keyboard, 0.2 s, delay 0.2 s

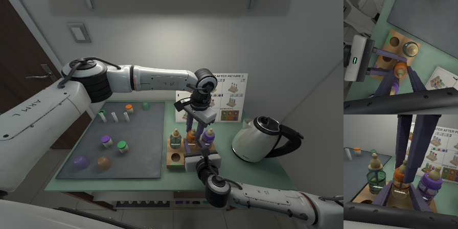R 97 485 316, -11 42 90, 99 0 12, 54. L 97 426 316, 0 100 0, -58 0 82, 45. Base. Head 12 44. Camera 557, 0 69 72, 100 0 0

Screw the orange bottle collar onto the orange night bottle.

R> x7 L> x6
